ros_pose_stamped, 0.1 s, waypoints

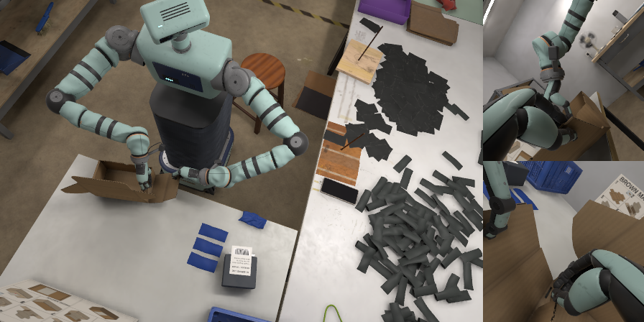R 495 11 828, -1 13 -99, 98 21 2, 1, tips 14 35 101, 17 46 103, 4 49 104. L 442 109 857, 12 -57 -81, -16 80 -58, 0, tips 13 -33 104, 17 -42 106, 3 -44 105. Base. Camera 819 378 1992, -42 -4 -91, -30 95 10
right_pose: {position: {x: 0.4955, y: 0.0109, z: 0.8282}, orientation: {x: -0.626, y: -0.777, z: -0.048, w: 0.044}}
right_gripper: {position: 0.0007}
right_thumb: {thumb_x: 0.0138, thumb_y: 0.0347, thumb_z: 0.1015}
right_index: {index_x: 0.0175, index_y: 0.0465, index_z: 0.1035}
right_middle: {middle_x: 0.0037, middle_y: 0.0495, middle_z: 0.1039}
left_pose: {position: {x: 0.4416, y: 0.1093, z: 0.8568}, orientation: {x: -0.097, y: 0.947, z: -0.303, w: 0.032}}
left_gripper: {position: 0.0000}
left_thumb: {thumb_x: 0.0134, thumb_y: -0.0329, thumb_z: 0.1043}
left_index: {index_x: 0.0174, index_y: -0.0424, index_z: 0.1056}
left_middle: {middle_x: 0.0029, middle_y: -0.0437, middle_z: 0.1045}
base: {forward: 0.0000, left: 0.0000, turn_left: 0.000}

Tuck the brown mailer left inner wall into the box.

right_pose: {position: {x: 0.4997, y: -0.0148, z: 0.8552}, orientation: {x: -0.626, y: -0.777, z: -0.046, w: 0.042}}
right_gripper: {position: 0.0120}
right_thumb: {thumb_x: 0.0127, thumb_y: 0.0264, thumb_z: 0.1042}
right_index: {index_x: 0.0176, index_y: 0.0518, index_z: 0.1046}
right_middle: {middle_x: 0.0037, middle_y: 0.0536, middle_z: 0.1050}
left_pose: {position: {x: 0.4424, y: 0.1095, z: 0.8569}, orientation: {x: -0.097, y: 0.948, z: -0.303, w: 0.031}}
left_gripper: {position: 0.0005}
left_thumb: {thumb_x: 0.0158, thumb_y: -0.0561, thumb_z: 0.0933}
left_index: {index_x: 0.0158, index_y: -0.0226, index_z: 0.0956}
left_middle: {middle_x: 0.0034, middle_y: -0.0386, middle_z: 0.1012}
base: {forward: 0.0002, left: -0.0002, turn_left: -0.001}
